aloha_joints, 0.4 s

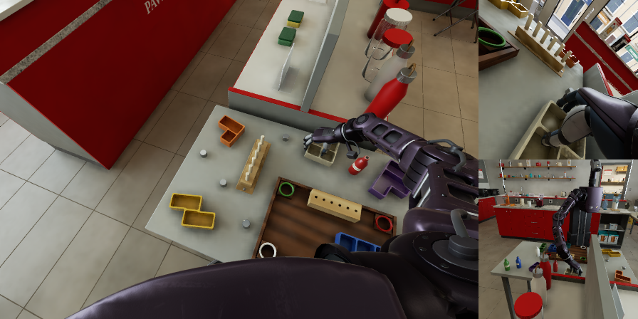R joints 42 50 -70 48 125 -46 -88, 480 -343 23, -1 -1 -100, 58 82 -1, 45, tips 14 13 107, 22 70 107, 2 70 106, -8 34 56, -18 33 50. Torso joints 846. Base. Camera 115 -13 699, 48 -7 -88, -15 -99 0
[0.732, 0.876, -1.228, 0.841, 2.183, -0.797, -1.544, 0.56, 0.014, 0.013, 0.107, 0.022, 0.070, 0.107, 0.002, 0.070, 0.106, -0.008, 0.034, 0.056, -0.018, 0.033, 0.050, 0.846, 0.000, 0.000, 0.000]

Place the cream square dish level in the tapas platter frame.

[0.790, 1.166, -1.371, 1.377, 2.089, -0.631, -1.248, 0.38, 0.013, 0.046, 0.100, 0.021, 0.054, 0.105, 0.003, 0.054, 0.102, -0.008, 0.034, 0.056, -0.018, 0.033, 0.050, 0.846, 0.000, 0.000, 0.000]
